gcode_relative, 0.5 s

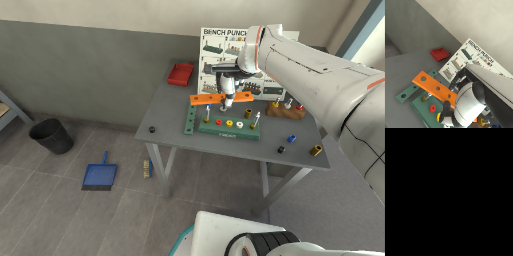R 528 158 149, -2 2 -100, 95 30 -1, 19, tips 25 38 155, 25 93 156, 9 64 89, -14 61 80, -31 59 72. Base. Camera 15 171 597, 62 12 -78, 19 -98 0

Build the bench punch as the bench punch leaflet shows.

G91 G1 X-12.4 Y-38.1 Z-2.6 A-0.4 B0.4 C-15.4 S4.2
